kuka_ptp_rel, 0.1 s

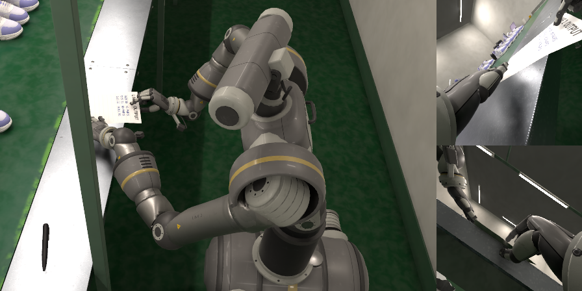R joints 51 73 -91 89 -100 -83 170, 550 -391 805, 94 22 -26, 26 6 96, 8, tips 13 24 104, 13 54 105, 5 37 62, -9 34 55, -18 33 50. L joints 61 -6 -60 77 8 -45 22, 646 -239 787, 29 -22 -93, -65 67 -36, 24, tips 47 -87 63, 23 -121 81, 4 -127 89, -15 -122 82, -33 -104 71. Torso joints 169. Camera 360 800 1910, -6 -69 -73, -99 -2 11

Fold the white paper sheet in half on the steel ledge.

R: GRIP(2.1)
R: SET_index({index_x 0.5, index_y -1.0, index_z 0.1})
L: GRIP(25.0)
